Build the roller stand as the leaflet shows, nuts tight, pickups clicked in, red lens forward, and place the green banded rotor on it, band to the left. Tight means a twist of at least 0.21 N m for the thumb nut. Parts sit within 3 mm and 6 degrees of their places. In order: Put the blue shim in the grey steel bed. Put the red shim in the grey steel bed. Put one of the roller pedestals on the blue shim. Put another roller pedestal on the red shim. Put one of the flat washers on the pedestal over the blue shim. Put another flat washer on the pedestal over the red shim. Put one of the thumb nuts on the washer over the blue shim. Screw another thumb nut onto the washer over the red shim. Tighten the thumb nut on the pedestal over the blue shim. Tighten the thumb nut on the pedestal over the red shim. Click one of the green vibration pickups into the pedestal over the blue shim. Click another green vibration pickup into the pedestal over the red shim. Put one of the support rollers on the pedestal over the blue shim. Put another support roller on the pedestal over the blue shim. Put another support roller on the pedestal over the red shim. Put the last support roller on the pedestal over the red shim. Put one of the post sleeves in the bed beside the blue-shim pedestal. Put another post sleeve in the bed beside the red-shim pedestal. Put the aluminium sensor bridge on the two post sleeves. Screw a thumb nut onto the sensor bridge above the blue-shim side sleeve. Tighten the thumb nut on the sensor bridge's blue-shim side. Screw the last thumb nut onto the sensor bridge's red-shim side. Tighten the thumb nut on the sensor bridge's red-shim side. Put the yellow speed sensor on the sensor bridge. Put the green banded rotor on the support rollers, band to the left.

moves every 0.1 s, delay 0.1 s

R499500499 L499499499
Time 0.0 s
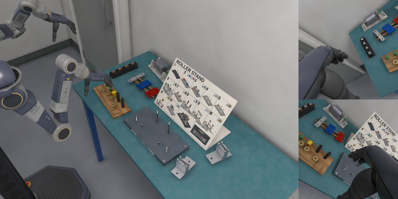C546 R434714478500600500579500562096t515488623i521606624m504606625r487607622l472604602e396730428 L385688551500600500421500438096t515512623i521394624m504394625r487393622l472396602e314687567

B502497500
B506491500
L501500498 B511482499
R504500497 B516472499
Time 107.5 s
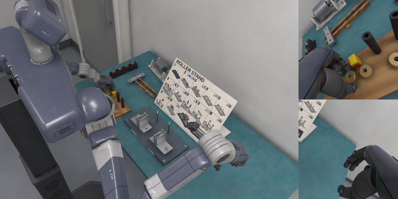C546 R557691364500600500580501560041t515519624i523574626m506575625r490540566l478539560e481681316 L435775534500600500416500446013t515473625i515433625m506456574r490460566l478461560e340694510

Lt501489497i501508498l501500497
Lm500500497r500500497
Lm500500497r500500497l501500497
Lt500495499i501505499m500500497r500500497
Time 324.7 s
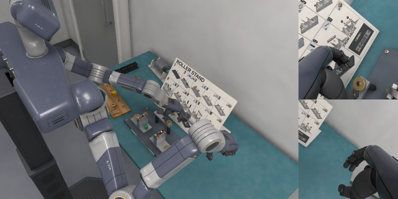C546 R552691373500600500580500561037t515521624i524573625m506573625r490541566l478539560e479689329 L528755465500600500401500487045t511484624i524424625m506424626r490460566l478461560e432711500

L510499494t504491500
L508498489
L503498486t506496500
L498499485t507500500
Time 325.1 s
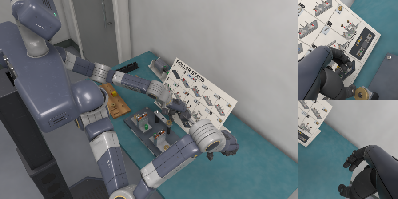C546 R552691373500600500580500561037t515521624i524573625m506573625r490541566l478539560e479689329 L531755462500600500401500488035t511474623i524424625m506424626r490460566l478461560e436708498

L493500487t507504501
L489500489t506507501e499501500
L486501494t504510501
L485501500t501511501
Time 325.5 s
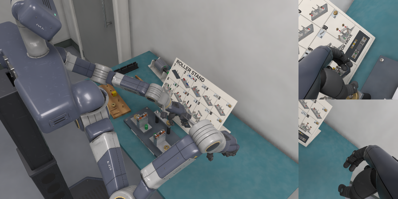C546 R552691372500600500580500561037t515521624i524573625m506573625r490541566l478539560e479689329 L528755457501600500401500488036t521475623i524424625m506424626r490460566l478461560e435709497

L485502505t498512501
L488501510t495511501
L488501509t493508501
L485501506t491504500
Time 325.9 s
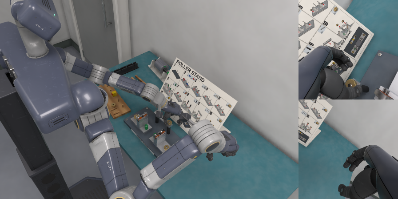C546 R552691373500600500580500561037t515521624i524573625m506573625r490541566l478539560e479689329 L524755460500600500401500487047t519487625i524424625m506424626r490460566l478461560e431712500

L486500501500493500500t494499500
L492500499500479500500t499496500
L497499498500469501500t501496500
L499499498501465501500t501497500
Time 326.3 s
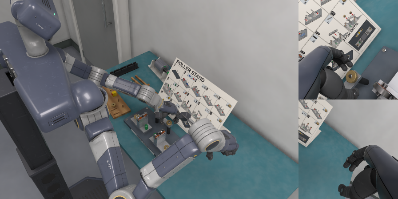C546 R552691373500600500580500561037t515521624i524573625m506573625r490541566l478539560e479689329 L520755460500600499408499461045t514484625i524424625m506424626r490460566l478461560e431714496

L500499499501465500500e521489475
L499499500500465500500
L498499501500465500500
L498499500501466500500
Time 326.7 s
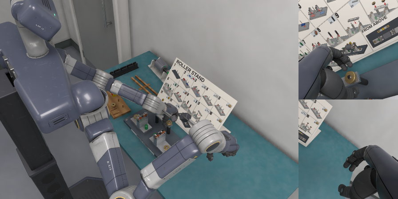C546 R552691373500600500580500561037t515521624i524573625m506573625r490541566l478539560e479689329 L521755460500600499440499420044t515483625i524424625m506424626r490460566l478461560e440709484

L498499500501474500500
L498498499500487500500
L498499500
hold
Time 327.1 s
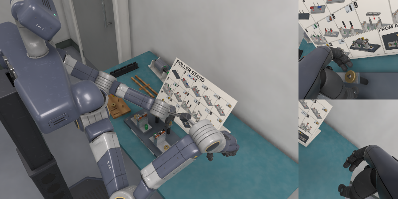C546 R552691373500600500580500561037t515521624i524573625m506573625r490541566l478539560e479689329 L521755460499600500461500408044t515483625i524424625m506424626r490460566l478461560e443705477

hold
hold
L499499500501500499500t500495500i500504500m500505500
L500498500t500488500i500512500m500512500
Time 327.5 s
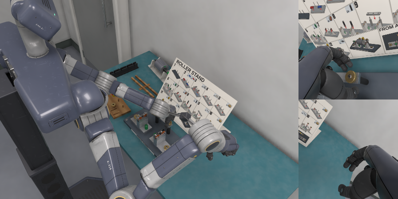C546 R552691373500600500580500561037t515521624i524573625m506573625r490541566l478539560e479689329 L521755460500600501461501408038t515480625i524427625m506427626r490460566l478461560e443705477

Lt500488500i500512500m500513500
Lt501495499i499502500m500503499
Lt502482494i498507497m499508496r500500498l501500498
L498499500t504467486i498515494m499515492r500500497
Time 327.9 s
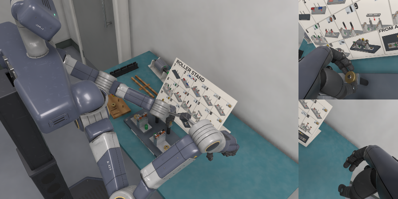C546 R552691373500600500580500561037t515521624i524573625m506573625r490541566l478539560e479689329 L521755460500600501461501408022t515472624i523435625m506435625r490460565l479461559e443705477

L497499498t505458479i498521492m499520490r500500497l501500497
L497499497500502500500t504463482i498518493m499518491r500500497
L497498497500512500500t503471488i497514496m500516494r500500497l501500498
L497498499499523500500m500517493r500500497l500500498e489510523
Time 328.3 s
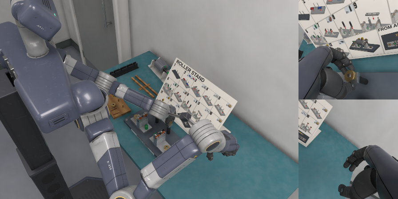C546 R552691373500600500580500561037t515521624i524573625m506573625r490541566l478539560e479689329 L520755459500600501451501413018t516468623i525436625m505435625r490460561l479461556e442707479

L496499499499529500500t503468486i496517494m501519492r500500497l500500498
L496499499500530500500t502469487m500518492l500500498
L496499500500529500500t500475490i497515495m500515493r500499497l500499498
L497499500500529500500t500473489m499517493l500499498
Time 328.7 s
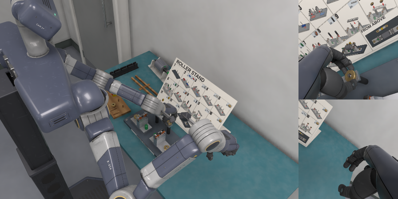C546 R552691373500600500580500561037t515521624i524573625m506573625r490541566l478539560e479689329 L520755459500600501418501442018t517468623i524435625m506435625r490460558l479460553e435712490

L496499500500529500500t500471487i497517494m500517492l500499498
L496499501499529500500e486504522
L496499501499529500500t500472488r499498499l500499499e488501521
L496499501500529500500
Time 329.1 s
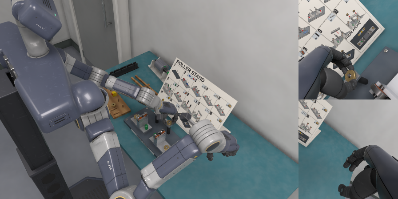C546 R552691373500600500580500561037t515521624i524573625m506573625r490541566l478539560e479689329 L520755460501600501402501482018t517468623i524435625m506435625r490458556l478459551e429714499

L497499501500529501500
L497499502500529501500
L497499502500529500500
L497499502499529500500
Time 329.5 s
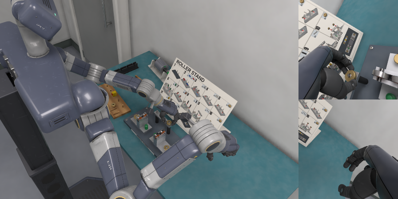C546 R552691373500600500580500561037t515521624i524573625m506573625r490541566l478539560e479689329 L520755460501600501403501525018t517468623i524435625m506435625r490458556l478458551e426713505

L497499503499530501500t499473488i497516494r500499500
L497499503500530501500
L498499503500529500500
L498499503500529500500
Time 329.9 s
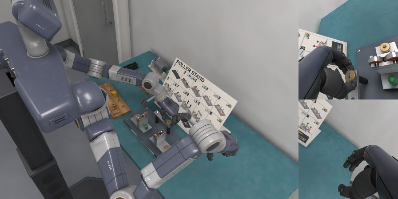C546 R552691373500600500580500561037t515521624i524573625m506573625r490541566l478539560e479689329 L520755460501600500420500560018t517468623i524435625m506435625r490457556l478458551e429709509

L498499504500529501500t499471487i497518493m499518492
L499499504500527501500
L498499503500517500500
Lt497470487
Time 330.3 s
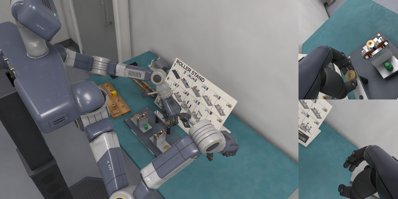C546 R552691373500600500580500561037t515521624i524573625m506573625r490541566l478539560e479689329 L520755460501600500446500584018t518468623i523435625m506436625r490457556l478458551e434704507

hold
hold
L499499500500498501500t496478491i498515495m500513494e503496501
L500499499500492501500t498492498i499505499m500505499
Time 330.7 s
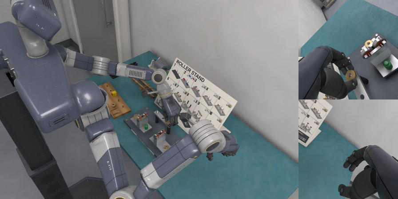C546 R552691373500600500580500561037t515521624i524573625m506573625r490541566l478539560e479689329 L520755460500600500444500583018t518469624i524435625m505436625r490457556l478458551e434704508

L500499499500479500500t500501500i500499500m500499500
L500499500500466500500t500501499i500497500m500497500
L500500500500460500500t501501499i500496500m500496500
L499500499500459500500t501502500i500496500m500496500
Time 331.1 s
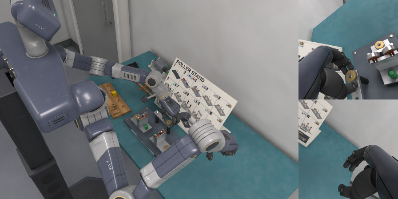C546 R552691373500600500580500561037t515521624i524573625m506573625r490541566l478539560e479689329 L521755461500600501415500553025t517472624i524432625m505433625r490457556l478458551e429708509

L498499498500458500500t499505500r500502503l500501504
L499499498500455500500t498506501i500499500m501498500r500501503l500501503
L499499499500453500500t498504500r500502506l501502506
L498500500500452500500t498501500r500500504l501500503e515500473
